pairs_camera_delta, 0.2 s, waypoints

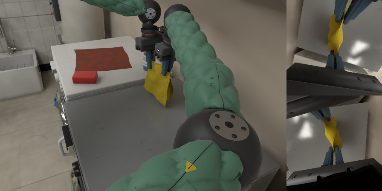R 87 -90 826, -10 74 67, 85 -29 45, 8. L 32 -126 899, 5 88 48, -85 29 -45, 4. Camera 560, 3 -82 -58

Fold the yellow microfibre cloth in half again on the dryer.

R: position x=+0 y=+0 z=+0 grip=-1 | L: grip=-4
